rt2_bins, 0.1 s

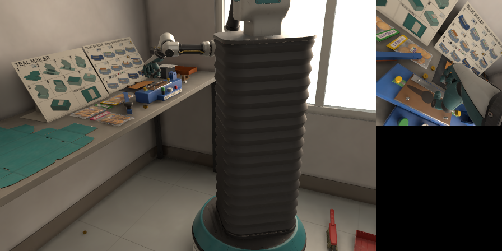R 418 -429 876, 0 0 -100, 79 -61 0, 16, tips 17 25 106, 17 68 108, 6 43 74, -10 40 66, -21 39 59. Base. Camera 397 1229 1277, -9 -92 -38, -99 12 -5

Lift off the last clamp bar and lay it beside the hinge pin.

0 128 128 122 128 128 128 213 128 128 128 128 128 128 128 128 128 128 128 128 128 128 128 128 128 128
